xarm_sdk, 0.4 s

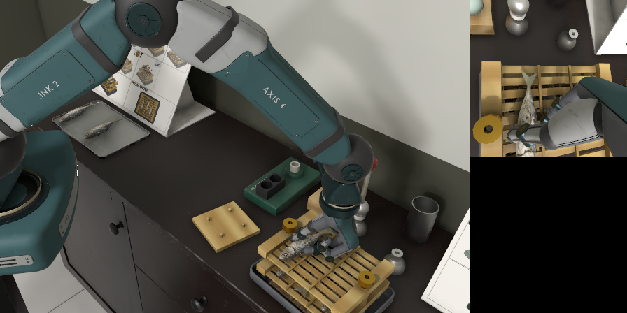R 568 -69 940, -59 12 -80, 78 -16 -60, 4, tips 45 22 125, 21 42 118, 5 40 64. Base. Camera 343 -625 1597, 12 79 -60, 99 -15 1
arm.set_servo_cartesian([567.8, -69.1, 939.8, -143.1, 0.0, 78.4])
arm.set_gripper_position(40)
arm.move_thumb(45.3, 21.8, 125.0)
arm.move_index(20.6, 42.4, 118.5)
arm.move_middle(5.1, 40.2, 64.0)
base.move(0.0, 0.0, 0.0)

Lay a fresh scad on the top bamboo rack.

arm.set_servo_cartesian([568.1, -66.6, 939.6, -143.1, 0.0, 81.1])
arm.set_gripper_position(0)
arm.move_thumb(41.1, 27.8, 125.4)
arm.move_index(20.6, 42.3, 118.5)
arm.move_middle(5.1, 40.2, 63.9)
base.move(-0.1, 0.0, 0.0)
